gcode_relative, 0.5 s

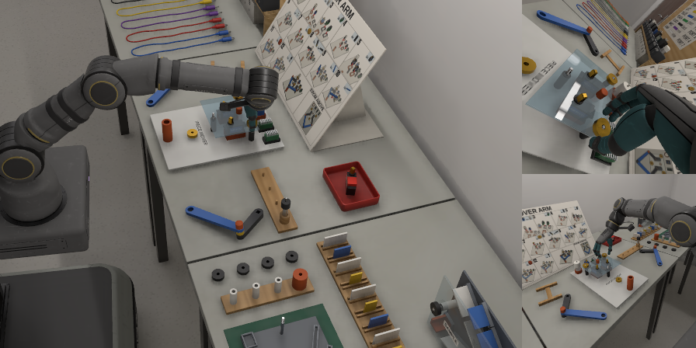R 572 65 66, 1 0 -100, 10 100 0, 36, tips 13 15 105, 18 63 105, 3 63 105. Camera 353 -1159 1134, 14 69 -71, 99 -16 4

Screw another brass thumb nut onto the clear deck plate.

G91 G1 X0.0 Y0.0 Z0.0 A0.0 B0.0 C0.0 S18.0
M100 (thumb) 0.1 3.8 0.1
M100 (index) 0.0 -7.6 0.0
M100 (middle) 0.0 -6.3 0.0
